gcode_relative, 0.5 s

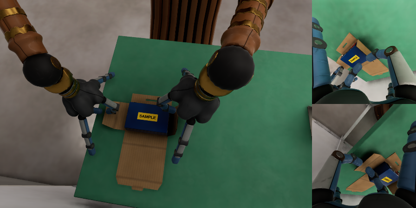R 619 -229 29, -1 28 -96, -1 96 28, 19, tips 0 -20 163, 146 0 157, 0 19 162, -146 0 157. L 613 31 109, 0 -27 -96, -1 96 -27, 24, tips 0 22 163, 144 0 159, 0 -22 163, -146 0 157. Base. Camera 832 14 708, -37 -9 -93, -15 99 -3

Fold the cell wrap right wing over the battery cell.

T1 G91 G1 X0.3 Y8.2 Z-17.1 A0.0 B0.0 C0.0 S19.0
T2 G91 G1 X0.0 Y0.0 Z0.0 A0.0 B0.0 C0.0 S24.4
